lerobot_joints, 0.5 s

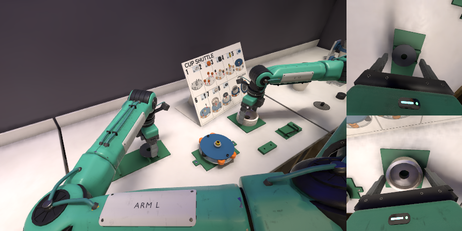R joints 71 41 -84 109 -106 88 54, 528 -158 893, 0 0 -100, 26 -97 0, 110. L joints 63 57 -70 104 76 -90 -44, 562 335 910, 0 0 -100, -100 -5 0, 90. Torso joints 664. Base. Camera 80 485 1471, 68 -36 -64, -47 -88 0
{"right_j1.pos": 70.6, "right_j2.pos": 40.5, "right_j3.pos": -84.3, "right_j4.pos": 109.4, "right_j5.pos": -106.4, "right_j6.pos": 88.3, "right_j7.pos": 53.6, "right_grip.pos": 100, "left_j1.pos": 62.8, "left_j2.pos": 57.5, "left_j3.pos": -70.0, "left_j4.pos": 103.8, "left_j5.pos": 75.5, "left_j6.pos": -90.0, "left_j7.pos": -43.6, "left_grip.pos": 81, "t1.pos": 663.9, "forward.pos": 0.0, "left.pos": 0.0, "turn_left.pos": 0.0}

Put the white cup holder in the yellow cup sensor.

{"right_j1.pos": 70.4, "right_j2.pos": 40.5, "right_j3.pos": -84.4, "right_j4.pos": 109.3, "right_j5.pos": -106.5, "right_j6.pos": 88.2, "right_j7.pos": 53.6, "right_grip.pos": 64, "left_j1.pos": 62.8, "left_j2.pos": 57.5, "left_j3.pos": -70.0, "left_j4.pos": 103.8, "left_j5.pos": 75.5, "left_j6.pos": -90.0, "left_j7.pos": -43.6, "left_grip.pos": 81, "t1.pos": 663.9, "forward.pos": 0.0, "left.pos": -0.1, "turn_left.pos": 0.0}
